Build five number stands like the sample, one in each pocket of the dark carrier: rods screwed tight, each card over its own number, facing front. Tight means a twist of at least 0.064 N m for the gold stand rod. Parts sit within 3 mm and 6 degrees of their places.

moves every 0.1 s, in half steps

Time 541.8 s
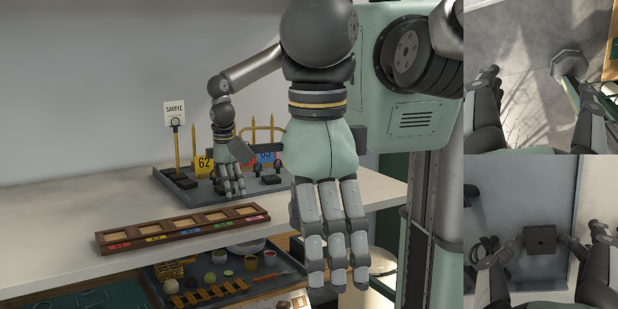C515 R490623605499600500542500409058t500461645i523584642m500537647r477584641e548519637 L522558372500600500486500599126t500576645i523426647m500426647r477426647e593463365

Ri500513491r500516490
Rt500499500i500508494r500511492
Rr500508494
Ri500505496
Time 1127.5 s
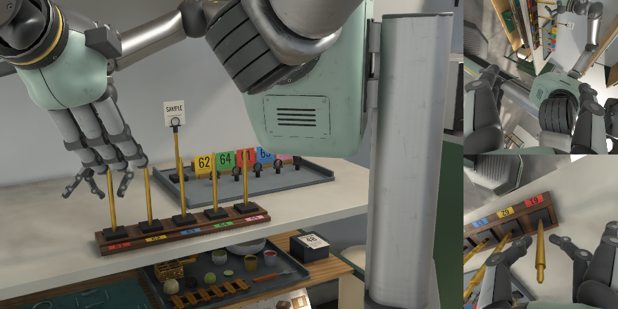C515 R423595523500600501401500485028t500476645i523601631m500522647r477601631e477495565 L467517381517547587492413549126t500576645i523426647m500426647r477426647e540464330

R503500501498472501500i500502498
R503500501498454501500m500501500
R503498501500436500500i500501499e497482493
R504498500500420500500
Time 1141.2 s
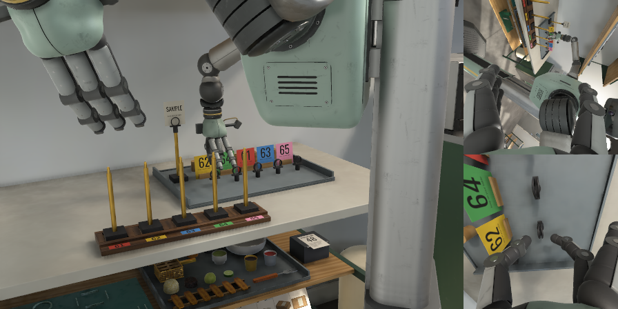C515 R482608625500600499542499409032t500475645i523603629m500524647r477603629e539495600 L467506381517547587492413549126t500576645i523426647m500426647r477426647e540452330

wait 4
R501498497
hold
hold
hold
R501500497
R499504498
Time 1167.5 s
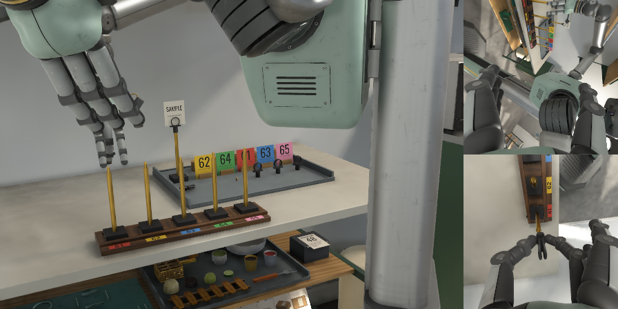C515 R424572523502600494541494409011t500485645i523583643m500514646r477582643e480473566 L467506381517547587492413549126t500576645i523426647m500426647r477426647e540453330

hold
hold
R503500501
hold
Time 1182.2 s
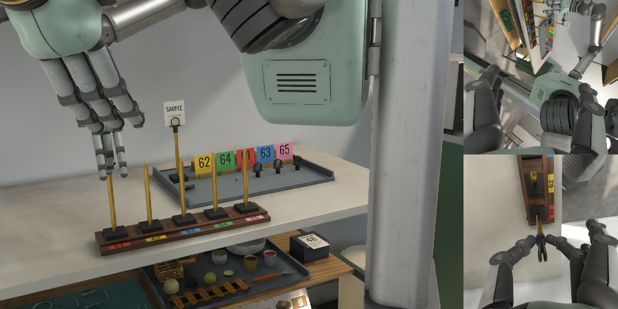C515 R423579524501600494539494408016t500482645i523580644m500516646r477579644e479477565 L467506381517547587492413549126t500576645i523426647m500426647r477426647e540452330

Ri500514492r500517491
Ri500516489r500516490
Ri500512491r500511492
Ri500509493m500501500r500505496
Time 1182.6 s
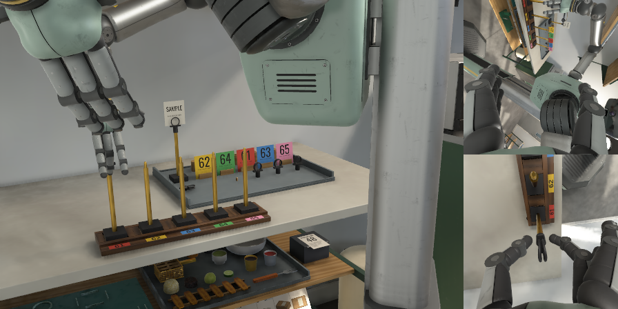C515 R423579524501600494539494408028t500477645i523598633m500522646r477597634e479477565 L467506381517547587492413549126t500576645i523426647m500426647r477426647e540452329

Rt500499500i500506495r500507494
Rr500504496
Rr500503497
hold
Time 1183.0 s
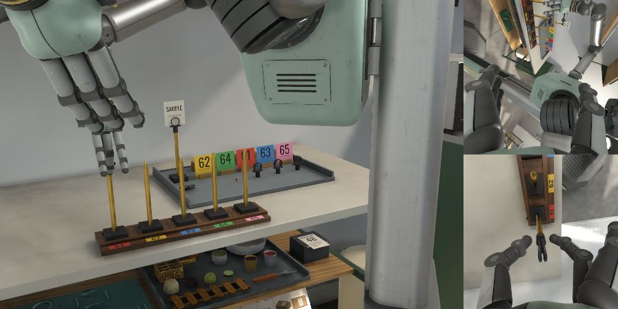C515 R423579524501600494539494408029t500476645i523602629m500522646r477602630e479477565 L467506381517547587492413549126t500576645i523426647m500426647r477426647e540452329

hold
R503494501t500499500m500502500
R503488501
R503478501t500499500
R503466501t500499500
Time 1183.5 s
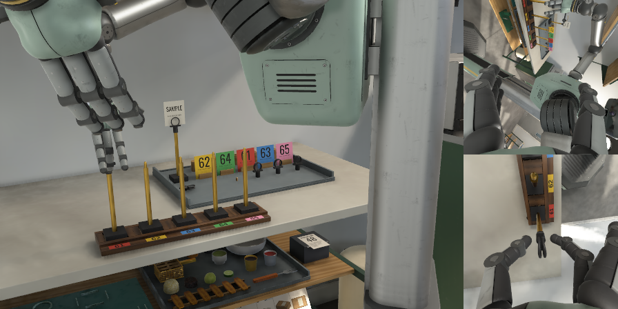C515 R423577523501600494539494408031t500475645i523602629m500524646r477602629e479476566 L467506381517547587492413549126t500576645i523426647m500426647r477426647e540452329

R503456503e505470496
R506448504
R510446509
R518446521
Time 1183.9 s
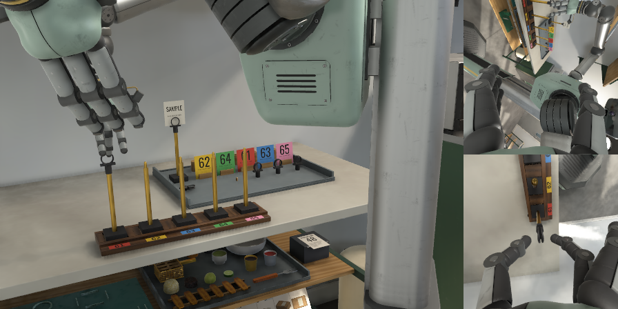C515 R424566524501600494539494408032t500475645i523602629m500524646r477602629e482469566 L467506380517547587492413549126t500576645i523426647m500426647r477426647e540452330

R534466542502498499500
R547488558
R557500569502498499500
R561502574503498501500
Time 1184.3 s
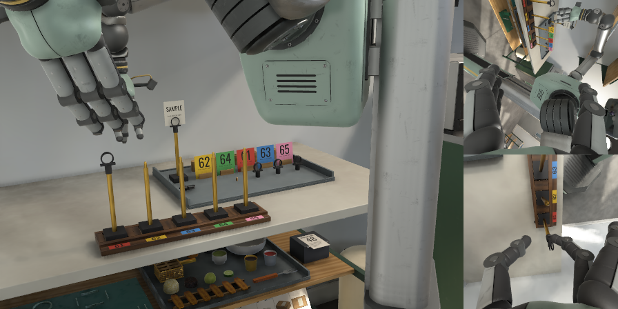C515 R433562535501600495540495409032t500475645i523602629m500524646r477602629e491467575 L467506381517547587492413549126t500576645i523426647m500426647r477426647e540452329

R562502576e566498550
R558502573503500501500
R557502571
R557504571502498499500
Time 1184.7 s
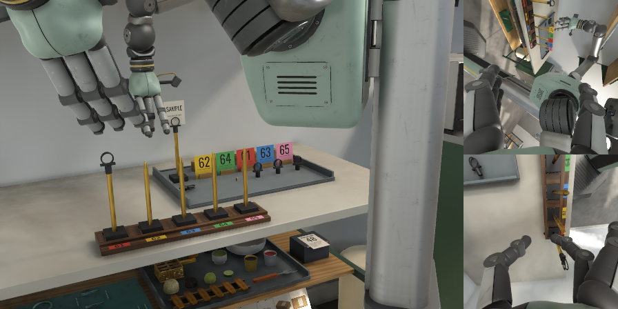C515 R445563551500600497541497409032t500475645i523602629m500524646r477602629e506468586 L467506381517547587492413549126t500576645i523426647m500426647r477426647e540452330

R558506573502498499500
R558506573503498501500e568508531
R557506571
R557504571503500501500
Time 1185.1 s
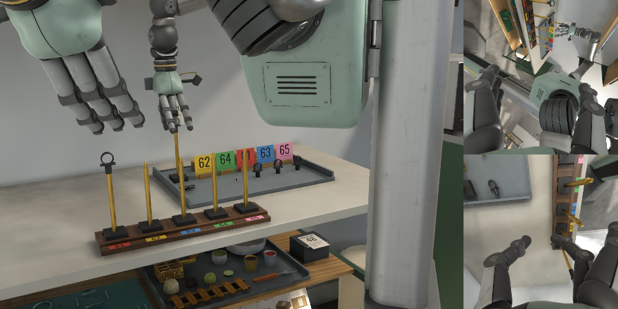C515 R457565567500600498542498409032t500475645i523602629m500524646r477602629e522470594 L467506381517547587492413549126t500576645i523426647m500426647r477426647e540453329

R558512568
R560522567502500499500
R556528567
R553530566
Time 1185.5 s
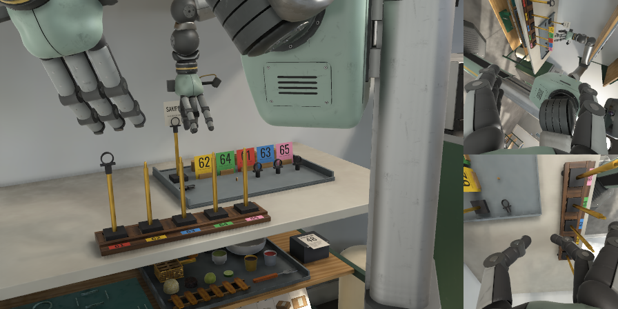C515 R469569581500600499542499409032t500475645i523602629m500524646r477602629e537477598 L467506381517547587492413549126t500576645i523426647m500426647r477426647e540453329

R554532568e559526509
R553530566
R552530564
R554532564
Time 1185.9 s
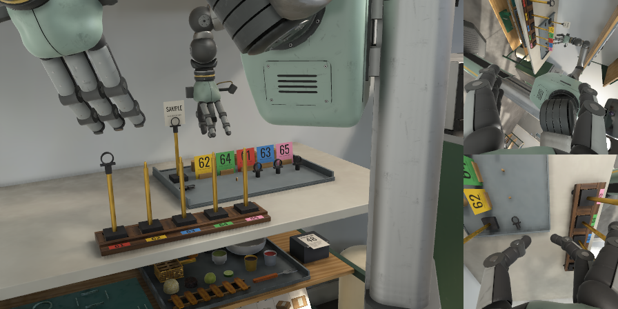C515 R481576596500600499542499409032t500475645i523602629m500524646r477602629e550483600 L467506381517547587492413549126t500576645i523426647m500426647r477426647e540452329

R553532566
R552532569
R551532567
R551534565
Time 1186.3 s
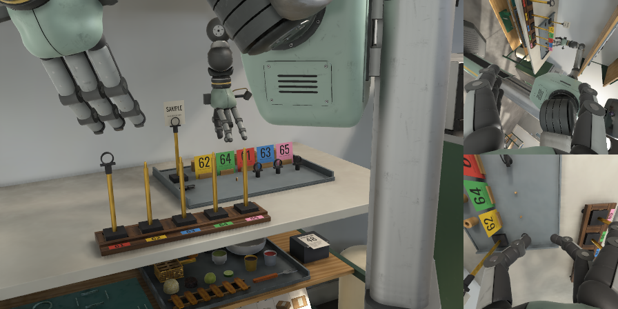C515 R492583610500600499542499409032t500475645i523602629m500524646r477602629e559489599 L467506381517547587492413549126t500576645i523426647m500426647r477426647e540452329

R553534566
R558536568
R558536566
R557534565
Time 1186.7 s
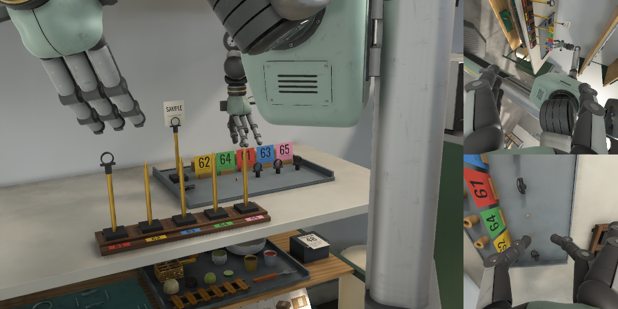C515 R504591625500600499542499409032t500475645i523602629m500524646r477602629e565493598 L467506381517547587492413549126t500576645i523426647m500426647r477426647e540452329

R555532565
R553532562
R548536555
R542544545
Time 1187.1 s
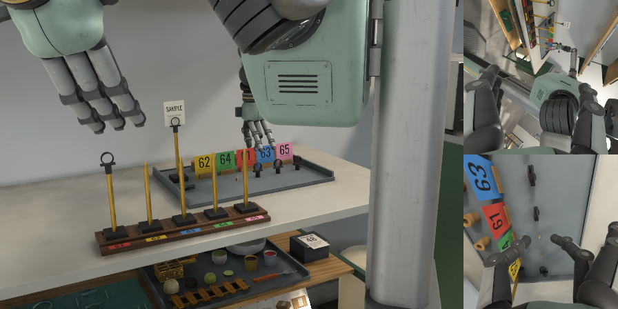C515 R515599639500600499542499409032t500475645i523602629m500524646r477602629e566494598 L467506381517547587492413549126t500576645i523426647m500426647r477426647e540452329

R524558524e482510504
R510568509 Le501500502
R502564499e473518503 Le496494502
R499556498
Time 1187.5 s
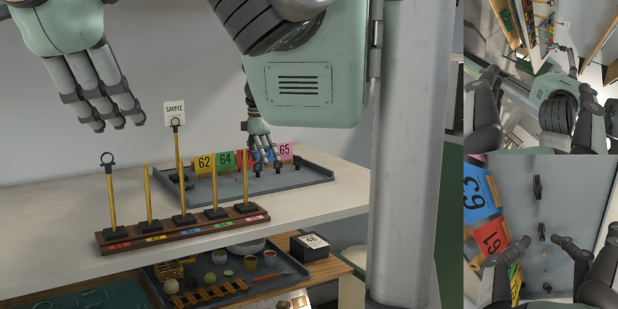C515 R518612642500600499542499409032t500475645i523602629m500524646r477602629e559495599 L467506381517547586492413549126t500576645i523426647m500426647r477426647e540452330

R503556497
R501542497
R499520498
R501510497
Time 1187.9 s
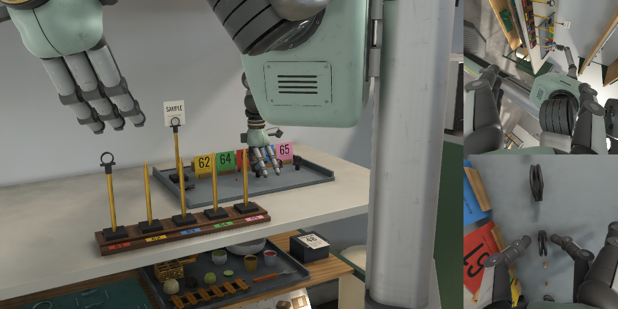C515 R517621642500600499542499409032t500475645i523602629m500524646r477602629e555500599 L467506381517547587492413549126t500576645i523426647m500426647r477426647e540452329

hold
hold
R504498498
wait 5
R500498496
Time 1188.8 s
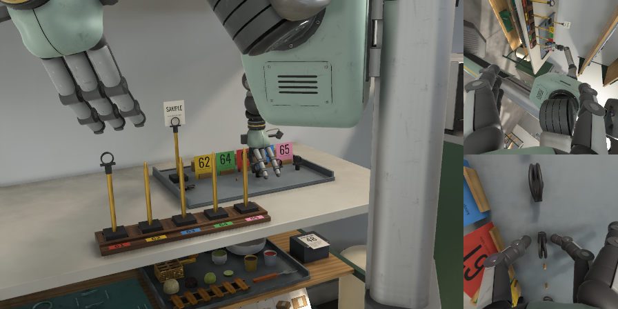C515 R518622642500600499542500409032t500475645i523602629m500524646r477602629e554500599 L467506381517547587492413549126t500576645i523426647m500426647r477426647e540452329

hold
hold
hold
R501500497t500503500m500497500
R502502495t500505500m500495500
